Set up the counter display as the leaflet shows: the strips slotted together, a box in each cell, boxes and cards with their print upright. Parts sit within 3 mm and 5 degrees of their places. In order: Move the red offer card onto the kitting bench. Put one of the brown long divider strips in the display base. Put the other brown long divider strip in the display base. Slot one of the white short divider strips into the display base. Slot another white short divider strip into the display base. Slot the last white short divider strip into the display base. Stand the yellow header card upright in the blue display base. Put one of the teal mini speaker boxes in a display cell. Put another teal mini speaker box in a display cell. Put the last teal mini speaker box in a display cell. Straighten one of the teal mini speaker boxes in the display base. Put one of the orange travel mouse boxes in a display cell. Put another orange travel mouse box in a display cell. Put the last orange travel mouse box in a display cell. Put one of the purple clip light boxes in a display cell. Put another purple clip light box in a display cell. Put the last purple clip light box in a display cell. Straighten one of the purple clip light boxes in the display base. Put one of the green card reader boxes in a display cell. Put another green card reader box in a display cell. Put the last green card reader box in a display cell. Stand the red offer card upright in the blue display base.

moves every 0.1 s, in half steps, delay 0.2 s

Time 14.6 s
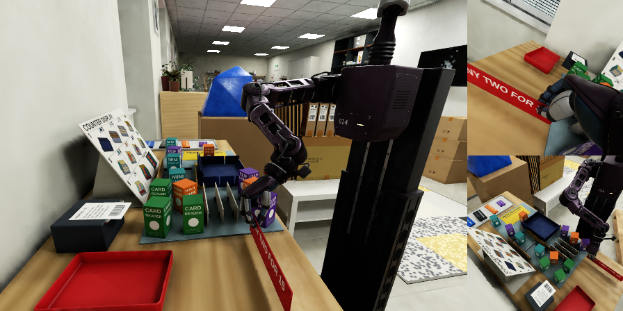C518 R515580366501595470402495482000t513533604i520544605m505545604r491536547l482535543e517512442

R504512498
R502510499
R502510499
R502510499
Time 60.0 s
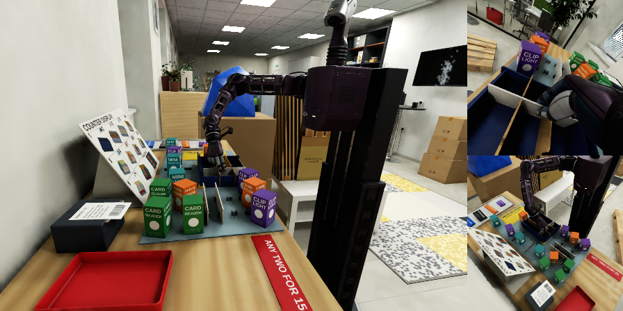C518 R491583462524597496502496400003t512530605i521545606m505548605r492536547l482535543e504501531

Rt500495500i499507500r500498505l500499502
Rr500499503l501499504
Rr500500502l500500503
Rr500500502
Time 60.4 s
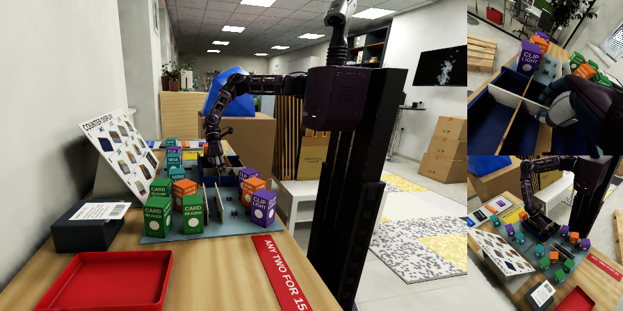C518 R491583462524597496502496400021t512523604i520556606m505556605r492534551l482533547e504501531

Rl500500501
Rr500500502l500500501
R502492499r500500503l501499502
R502480499
R502466499t500499500i500501500m500501500
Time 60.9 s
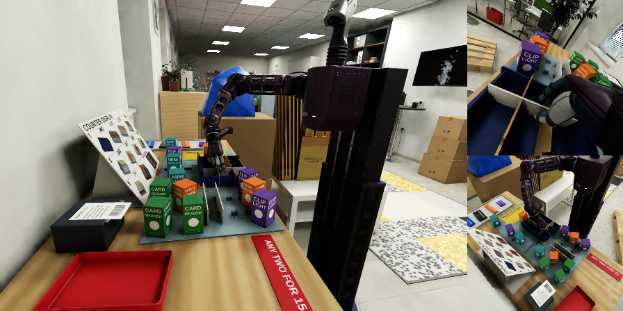C518 R491582462524597496502496400020t512523605i520556606m505556605r492534554l482533549e504501531

R501456497
R504460498t500497500i500502500m500503500
R504472498t500498500
R502486499
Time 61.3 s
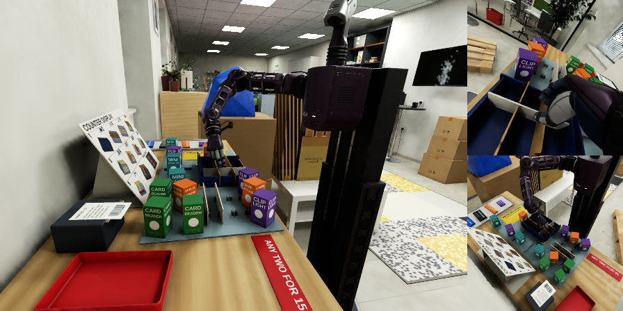C518 R491574462524597496502496400023t512521605i520557606m505557605r492534556l482533550e505495533

hold
hold
hold
hold
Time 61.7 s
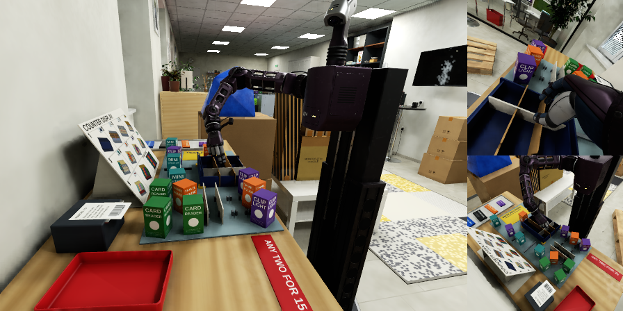C518 R490573462524597496502496400026t512520605i520558606m505559605r492534556l482533550e505494533

R502498495
R501494484496504502500
R495484462492510502500
R491474437486518503500
R486464413479526503500e490492471
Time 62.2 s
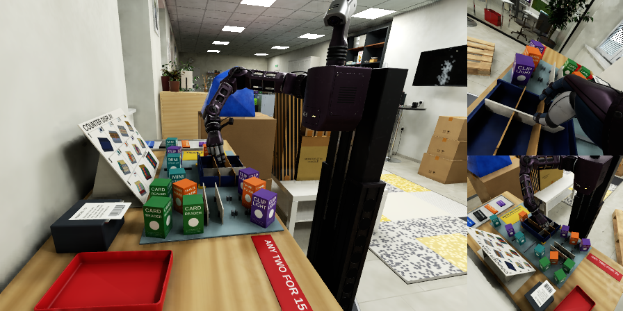C518 R489571457523597491497492400026t512520605i520558606m505559605r492534556l482533550e505494532

R485454398477534503500e489482459
R485446387474540502500e488484453
R486442380473546500500
R486438385475552499500
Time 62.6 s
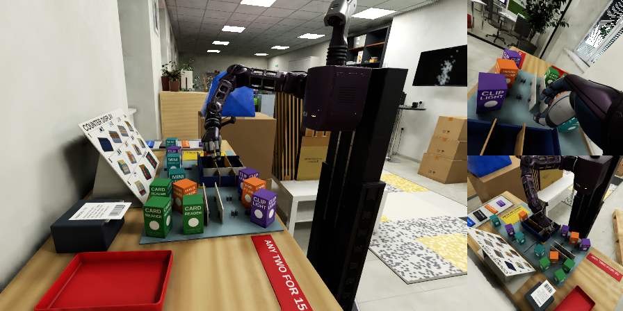C518 R486561434517594470473475407026t512520605i520558606m505559605r492534556l482533550e502491523

R487442393476558496500e492482435
R494448407481560494500e496482433
R499460425488560493500e499484434
R506470444492560493500
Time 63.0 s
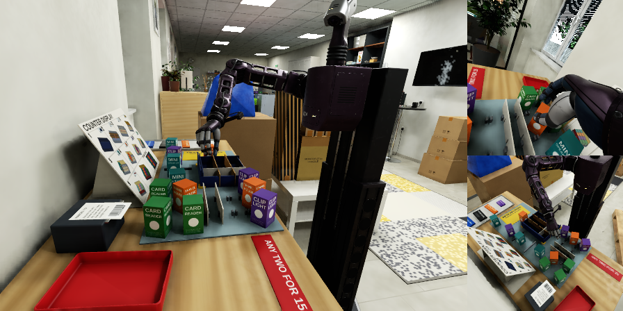C518 R483550415506588453442465427026t512520605i520558606m505559605r492534556l482533550e501486510

R513482463499560494500
R519492480505556496500
R523498493510548497500
R526500503513542500500
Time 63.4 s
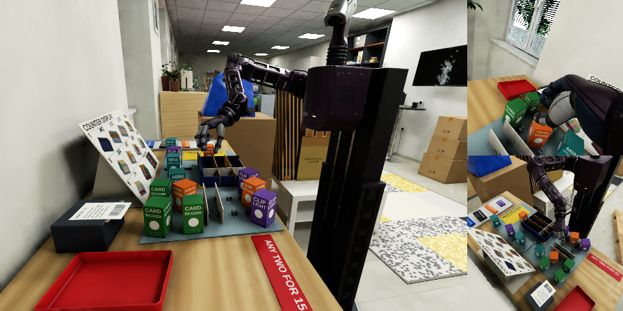C518 R485546406488588454414468461026t512520605i520558606m505559605r492534556l482533550e502483496

R528500511514536502500
R524500513513530503500
R520502513510522502500
R513502509507512501500
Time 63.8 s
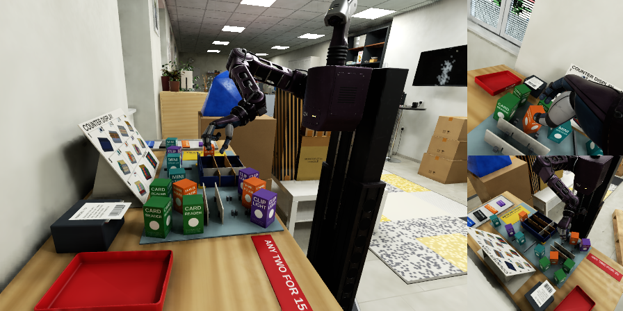C518 R489546409477591466407470481026t512520605i520558606m505559605r492534556l482533550e504480486

hold
hold
R502500499500502500500
hold
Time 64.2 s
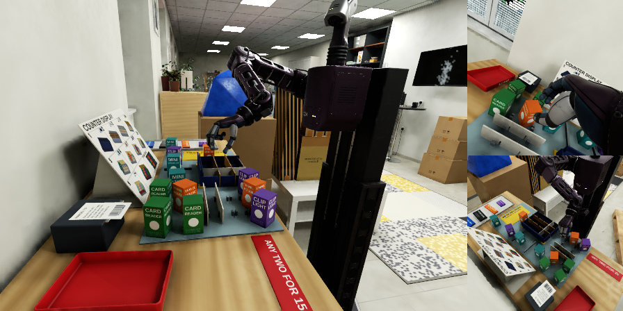C518 R490546410476592469406470483026t512520605i520558606m505559605r492534556l482533550e505479484

Rt500501500i500499500m500499500
R495508498
R485522496t500503500i500497500m500498500
R475544494t501504499i500497499r500500499
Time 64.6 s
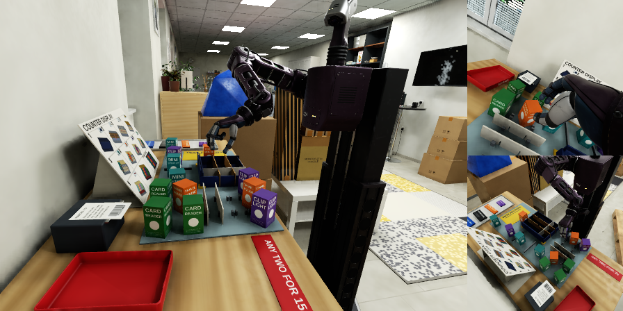C518 R489547410476592469406470484024t512521605i520558606m505558605r492534556l482533550e505480483

R468560494t500501500i500497500
R471570494t500502500i500498500m500499500
R475574494t500499500i500499500m500499500e490574503
R483574497t500502499i500498499m500498499e492582502
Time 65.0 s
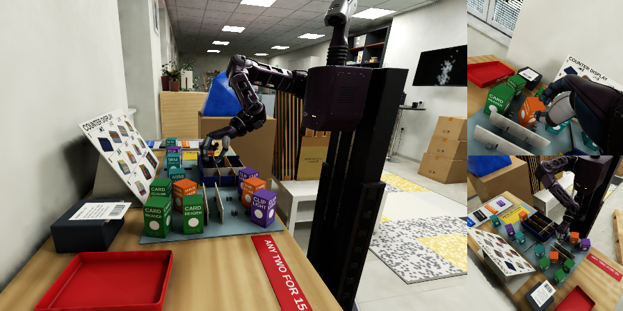C518 R482561408476592469406470484019t513524604i520554606m505556605r492534555l482533550e503490482

R490570498t500501500i500499500m500499500r500500501
R497558499t500502500i500499500m500499500e500568509
R502542499t500506499i500497499m500497499r500500499l500500498e501558511
R500522500501500502500t501510497i499495498m500495498r500500497e501536511
